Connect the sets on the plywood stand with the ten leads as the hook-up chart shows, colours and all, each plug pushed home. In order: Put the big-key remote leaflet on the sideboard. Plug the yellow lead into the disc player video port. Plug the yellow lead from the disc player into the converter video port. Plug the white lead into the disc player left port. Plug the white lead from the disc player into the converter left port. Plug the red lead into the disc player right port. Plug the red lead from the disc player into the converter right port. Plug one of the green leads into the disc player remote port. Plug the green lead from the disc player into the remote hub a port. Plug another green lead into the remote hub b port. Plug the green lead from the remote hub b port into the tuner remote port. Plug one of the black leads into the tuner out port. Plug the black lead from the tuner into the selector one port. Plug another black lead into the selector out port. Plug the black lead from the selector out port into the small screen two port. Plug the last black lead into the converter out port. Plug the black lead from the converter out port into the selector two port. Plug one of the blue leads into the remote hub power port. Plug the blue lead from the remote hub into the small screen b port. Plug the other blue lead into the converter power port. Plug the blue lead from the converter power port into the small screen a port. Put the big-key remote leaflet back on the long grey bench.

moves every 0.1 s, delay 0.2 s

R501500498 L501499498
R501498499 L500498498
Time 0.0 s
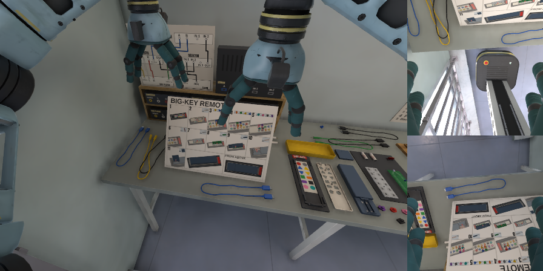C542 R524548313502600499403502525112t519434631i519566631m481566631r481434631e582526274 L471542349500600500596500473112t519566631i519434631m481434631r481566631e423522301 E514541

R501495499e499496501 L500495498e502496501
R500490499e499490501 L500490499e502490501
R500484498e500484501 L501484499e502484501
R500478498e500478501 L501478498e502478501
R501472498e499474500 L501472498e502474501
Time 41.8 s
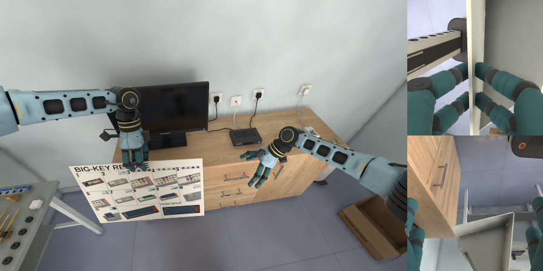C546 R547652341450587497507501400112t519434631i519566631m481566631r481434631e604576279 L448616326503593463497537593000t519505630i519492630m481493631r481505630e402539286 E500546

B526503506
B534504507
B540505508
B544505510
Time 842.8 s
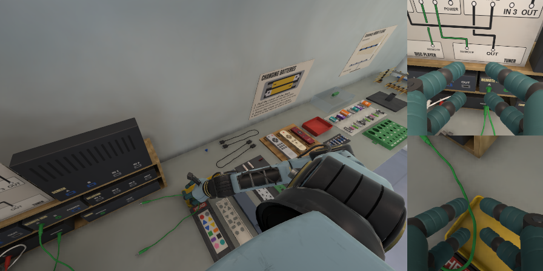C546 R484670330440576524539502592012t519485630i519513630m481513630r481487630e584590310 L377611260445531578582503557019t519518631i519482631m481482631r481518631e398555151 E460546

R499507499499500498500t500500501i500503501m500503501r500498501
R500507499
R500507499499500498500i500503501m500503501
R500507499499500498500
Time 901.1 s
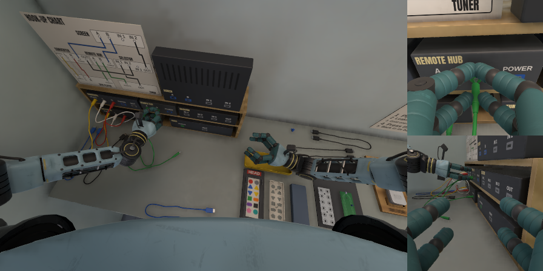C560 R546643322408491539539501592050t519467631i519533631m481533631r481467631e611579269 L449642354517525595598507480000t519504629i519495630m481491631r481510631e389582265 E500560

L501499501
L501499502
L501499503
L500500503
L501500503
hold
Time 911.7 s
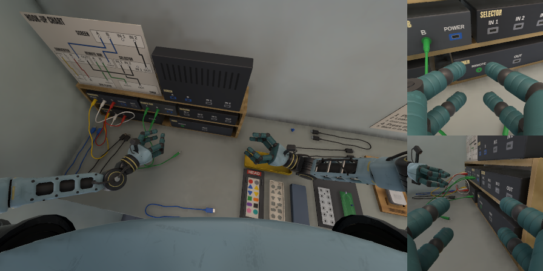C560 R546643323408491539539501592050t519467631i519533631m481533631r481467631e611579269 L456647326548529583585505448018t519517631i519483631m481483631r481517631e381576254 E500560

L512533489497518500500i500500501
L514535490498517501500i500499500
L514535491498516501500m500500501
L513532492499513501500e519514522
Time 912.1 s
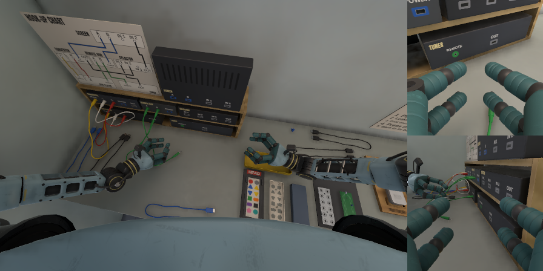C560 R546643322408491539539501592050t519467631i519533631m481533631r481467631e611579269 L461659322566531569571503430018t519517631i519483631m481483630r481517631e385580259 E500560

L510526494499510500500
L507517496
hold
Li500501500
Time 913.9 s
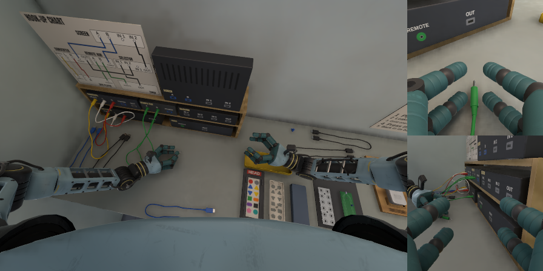C560 R546643322408491539539501592050t519467631i519533631m481533631r481467631e611579269 L467671321574531560562503422015t519515631i519484631m481484631r481516631e394587266 E500560

L501504499
hold
hold
L500500499
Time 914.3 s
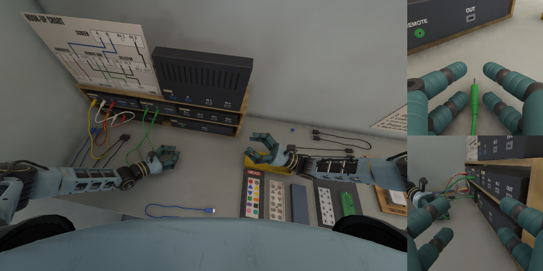C560 R546643322408491539539501592050t519467631i519533631m481533631r481467631e611579269 L468673321574531560562503422015t519515631i519484631m481484632r481516631e395589266 E500560

L500500499500500499500
hold
hold
hold
hold
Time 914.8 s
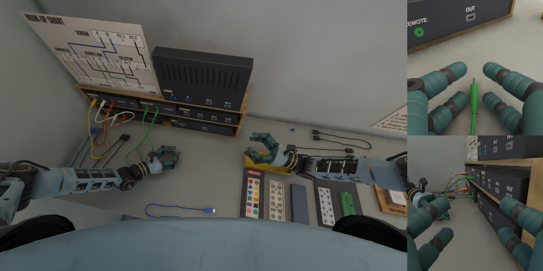C560 R546643322408491539539501592050t519467631i519533631m481533631r481467631e611579269 L468673321574531560562503422015t519515631i519484631m481484632r481516631e395589266 E500560

L500500499
L501501499
hold
L501501500
L501501500
L500502499t500499500i500501500m500502499
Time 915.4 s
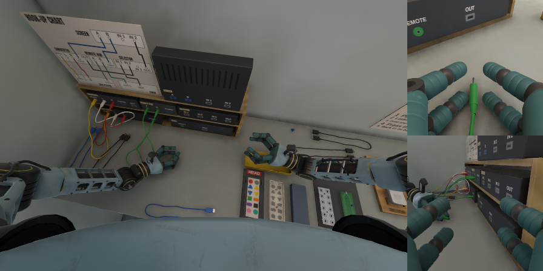C560 R546643322408491539539501592050t519467631i519533631m481533631r481467631e611579269 L468674321574531560562503422015t519515631i519484631m481484632r481516631e396589267 E500560

L500502499t500495500i500505500m500506499r500496500
L500501499m500506500
Lt500495500i500505500r500495500
Lt500495500i500505500m500506500r500495500
Lt500495500i500505500m500506499r500494500
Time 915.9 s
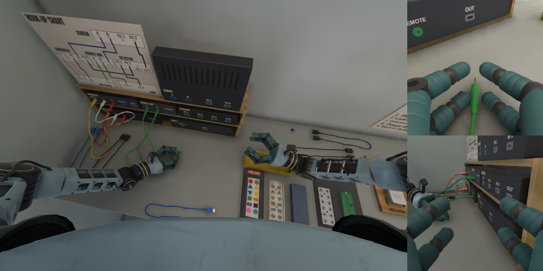C560 R546643323408491539539501592050t519467631i519533631m481533631r481467631e611579270 L468674321574531560562503422006t519511631i519488631m481488632r481514631e396590267 E500560

Lt500495500i500505500m500507499r500494500
Li500505500m500502499r500499499
Lt500498499i500504498m500507497r500494497
Lt500496497i500507496m500511495r500490495
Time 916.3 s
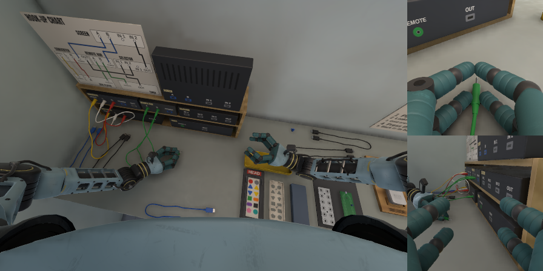C560 R546643323408491539539501592050t519467631i519533631m481533631r481467631e611579270 L468674321574531560562503422000t519506631i519492632m481490632r481512632e396590267 E500560

L500501499i500507496r500490496
hold
hold
L500496502
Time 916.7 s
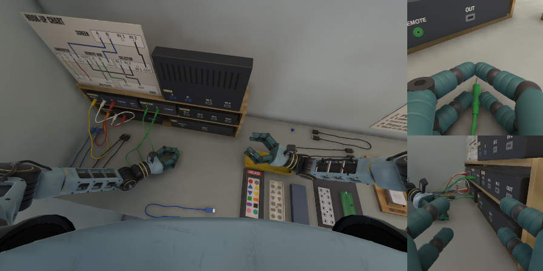C560 R546643323408491539539501592050t519467631i519533631m481533631r481467631e611579269 L468674321574531560562503422000t519506630i519494630m481490632r481512631e396590267 E500560

L501492504500499500500i500506497
L502489508500495500500m500509496
L503489510500489500500
L503490511500485500500
L503491512500483500500t500497499i500505498
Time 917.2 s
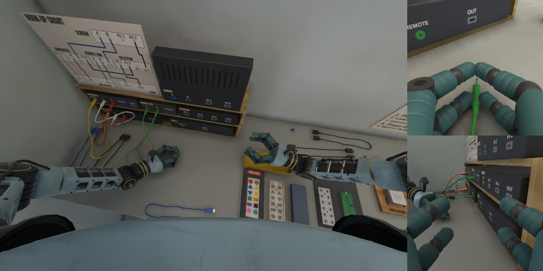C560 R546643322408491539539501592050t519467631i519533631m481533631r481467631e611579269 L469672323572531562565503424000t519506630i519494630m481491631r481512631e395589266 E500560

L502493512500482500500r500492497
L502494512500481500500
L503494513500481500500
L503495514500481500500
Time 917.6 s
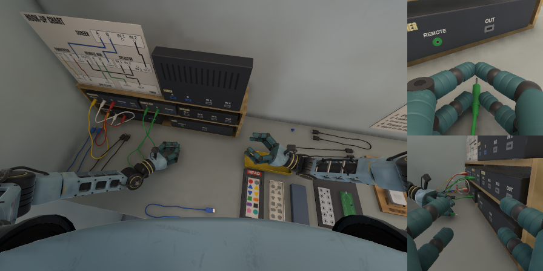C560 R546643322408491539539501592050t519467631i519533631m481533631r481467631e611579269 L470669328559531574577503437000t519506630i519493630m481491631r481512631e395592262 E500560

L504495516500481500500
L504495517500480500500
L504494520500481500500
L504494522500482501500
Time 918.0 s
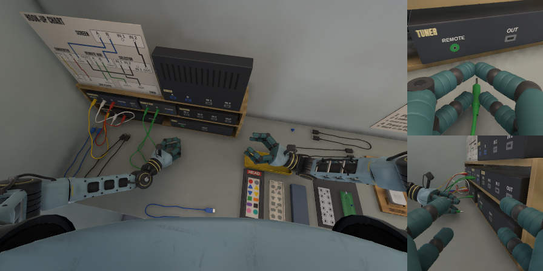C560 R546643322408491539539501592050t519467631i519533631m481533631r481467631e611579269 L470668333545531584588503452000t519506630i519493630m481491631r481512631e398596260 E500560

L505494525500483501500
L506494526500483500500
L506495524500485500500
L505496519500488500500
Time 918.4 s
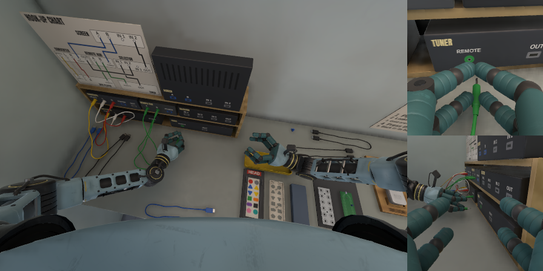C560 R546643322408491539539501592050t519467631i519533631m481533631r481467631e611579269 L471666340527531591595503470000t519506630i519493630m481491631r481512631e403600261 E500560

L503497512
hold
hold
hold
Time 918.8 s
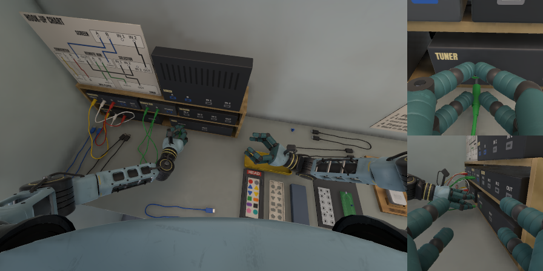C560 R546643322408491539539501592050t519467631i519533631m481533631r481467631e611579269 L473665347514531594599503484000t519506630i519493630m481491631r481512631e410603263 E500560

L500500499
hold
L500500499
L499501499
L499502500
L499503500
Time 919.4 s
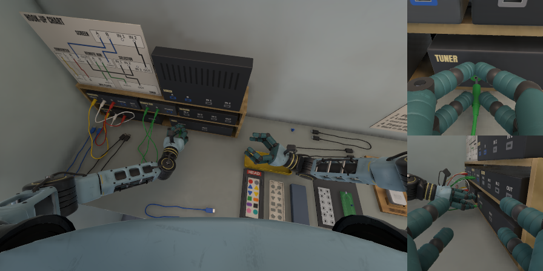C560 R546643322408491539539501592050t519467631i519533631m481533631r481467631e611579269 L473665348513531594599503485000t519506630i519493630m481491631r481512631e411603263 E500560

L500503500
hold
hold
hold
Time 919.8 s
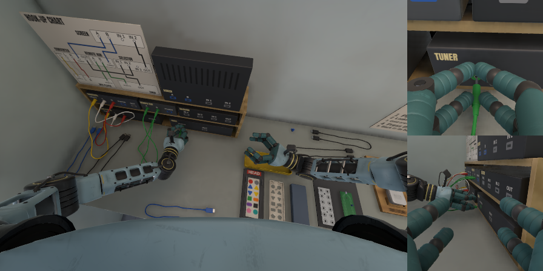C560 R546643322408491539539501592050t519467631i519533631m481533631r481467631e611579269 L473666348513531594599503485000t519506630i519493630m481491631r481512631e411603263 E500560

hold
L499500499
L498500500
hold
L498500501
L499500502
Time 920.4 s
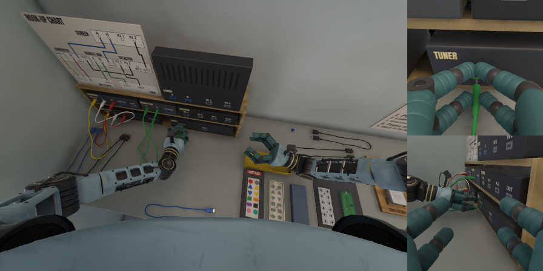C560 R546643322408491539539501592050t519467631i519533631m481533631r481467631e611579269 L473666348513531594599503485000t519506630i519493630m481491631r481512631e411604264 E500560

L500500502
L500499503
hold
L500499503
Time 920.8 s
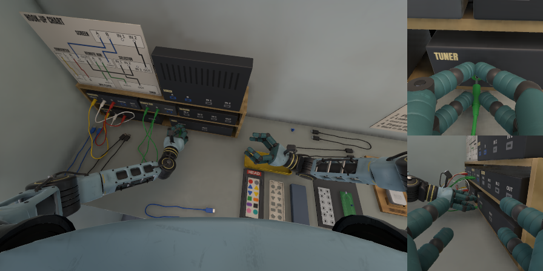C560 R546643322408491539539501592050t519467631i519533631m481533631r481467631e611579269 L473666349513531594599503485000t519506630i519493630m481491631r481512631e412604264 E500560

L500499503
hold
L500499502
L499500499m500508497
